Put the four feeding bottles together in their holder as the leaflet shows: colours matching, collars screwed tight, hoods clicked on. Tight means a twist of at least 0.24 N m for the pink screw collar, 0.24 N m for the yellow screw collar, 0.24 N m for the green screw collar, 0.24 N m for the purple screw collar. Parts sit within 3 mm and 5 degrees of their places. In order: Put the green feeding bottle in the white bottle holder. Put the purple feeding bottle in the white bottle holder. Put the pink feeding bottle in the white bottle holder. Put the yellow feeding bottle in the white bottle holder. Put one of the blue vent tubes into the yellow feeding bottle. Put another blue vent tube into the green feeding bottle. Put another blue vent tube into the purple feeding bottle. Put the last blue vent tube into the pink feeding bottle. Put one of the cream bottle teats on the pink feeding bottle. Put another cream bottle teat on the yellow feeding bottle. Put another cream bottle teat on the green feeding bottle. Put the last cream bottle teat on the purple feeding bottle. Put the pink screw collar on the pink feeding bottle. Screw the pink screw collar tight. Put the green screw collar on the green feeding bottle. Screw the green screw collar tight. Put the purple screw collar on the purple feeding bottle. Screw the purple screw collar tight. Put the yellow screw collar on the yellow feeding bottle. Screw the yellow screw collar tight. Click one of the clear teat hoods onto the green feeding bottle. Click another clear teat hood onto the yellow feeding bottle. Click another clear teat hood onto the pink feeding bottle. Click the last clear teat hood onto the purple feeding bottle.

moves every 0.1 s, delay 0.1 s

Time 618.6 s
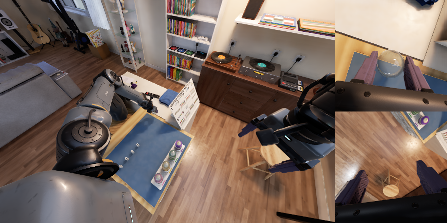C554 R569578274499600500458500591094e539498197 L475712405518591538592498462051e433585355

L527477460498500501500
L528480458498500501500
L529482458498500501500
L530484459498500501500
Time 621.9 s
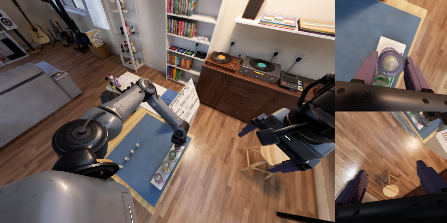C554 R569577274499600500458500591094e539497197 L528704327513595529592500461051e475594351

L499501497506500498500
L499502498507500497500
L500501499508500496500
L500501499508500496500
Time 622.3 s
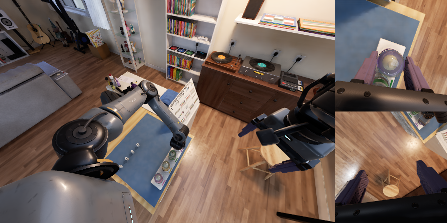C554 R569577274499600500458500591094e539497197 L528704326517590540592500462051e477597349

L500502500507500497500
L501503501505500498500
L500505501
L500507501
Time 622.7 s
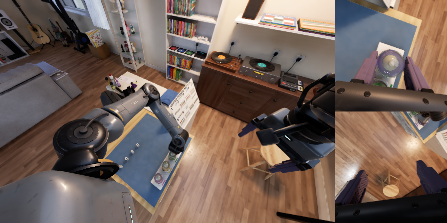C554 R569577274499600500458500591094e539497197 L528705326520587546592499461051e479599348

L499500500
hold
hold
hold
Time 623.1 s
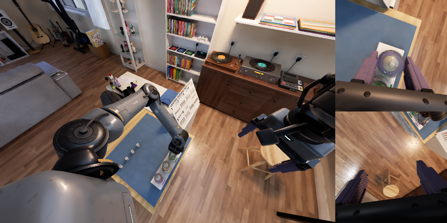C554 R569577274499600500458500591094e539497197 L528704326520587546592499461050e479599348

hold
hold
L500500501500500500517
hold
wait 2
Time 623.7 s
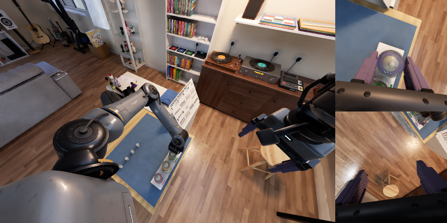C554 R569577274499600500458500591094e539497197 L528705326520587546592499461050e479599348

hold
hold
L500498500
L500491500
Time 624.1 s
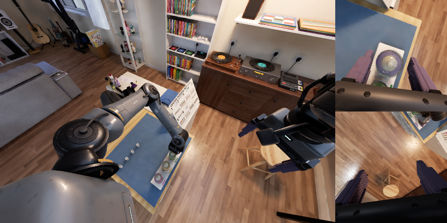C554 R569577274499600500458500591094e539497197 L528705326520587546592499461067e479599348

L500484500500500501500
L499482500498500501500
L499483500495500502500
L499484498492500504500
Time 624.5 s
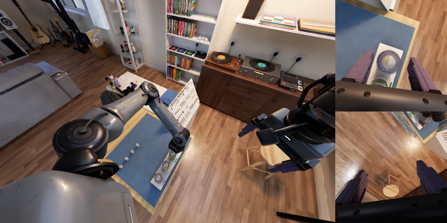C554 R569577274499600500458500591094e539497197 L528699326519587545592499461067e477597350

L500484497489500505500
L499483497487500506500
L498482496486500506500
L499481496486500506500
